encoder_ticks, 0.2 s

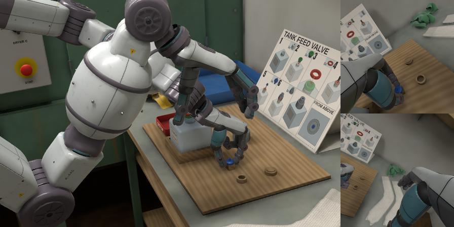R joints 38 -23 -10 128 -27 -111 -7, 601 -33 324, 1 0 -100, 100 0 1, 119, tips 21 -13 152, 30 130 154, 6 130 155. L joints 75 50 -87 101 28 -60 79, 713 228 40, -1 -1 -100, -99 -16 1, 8, tips 21 -36 153, 24 -76 155, 9 -54 85. Torso joints 521. Base. Camera 388 -864 732, 13 89 -43, 98 -18 -7
2476,1783,1936,3500,1739,781,1965,119,21,-13,152,30,130,154,6,130,155,2902,2615,1057,3197,2362,1360,2945,8,21,-36,153,24,-76,155,9,-54,85,521,0,0,2048

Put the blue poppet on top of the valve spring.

2476,1783,1936,3500,1739,781,1965,119,21,-13,152,30,130,154,6,130,155,2905,2617,1058,3202,2366,1356,2943,0,22,-45,151,25,-67,153,9,-54,82,521,0,0,2048
